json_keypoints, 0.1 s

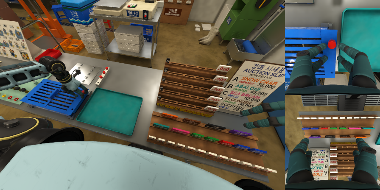R 283 -312 313, 0 0 -100, 0 100 0, 112, tips 19 -66 131, 19 66 131, -19 66 131, -19 -66 131. L 343 474 75, 0 0 -100, -1 -100 0, 28, tips 19 22 131, 19 -22 131, -19 -20 130, -19 20 130. Base. Camera 125 18 573, 52 14 -84, 25 -97 0
{"right": {"points": [283.6, -311.8, 432.6, 283.4, -377.8, 312.6, 283.4, -246.1, 312.5], "thumb": [18.6, -65.9, 131.1], "index": [18.6, 65.7, 131.2], "middle": [-18.6, 65.7, 131.2], "ring": [-18.6, -65.7, 131.2]}, "left": {"points": [342.9, 474.0, 195.5, 342.6, 449.7, 75.5, 342.9, 498.0, 75.5], "thumb": [18.6, 22.2, 131.0], "index": [18.6, -22.3, 131.3], "middle": [-18.6, -20.4, 130.2], "ring": [-18.6, 20.2, 130.5]}, "base": [0.0, 0.0, 0.000]}

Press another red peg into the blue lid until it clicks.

{"right": {"points": [283.5, -311.9, 432.5, 283.2, -377.9, 312.6, 283.2, -246.2, 312.5], "thumb": [18.6, -65.8, 131.2]}, "left": {"points": [362.0, 472.7, 214.5, 361.6, 447.6, 94.5, 362.0, 497.4, 94.5], "thumb": [18.6, 22.9, 131.0], "index": [18.6, -23.8, 131.2], "middle": [-18.6, -22.5, 131.0], "ring": [-18.6, 23.2, 131.0]}, "base": [0.0, 0.1, 0.000]}
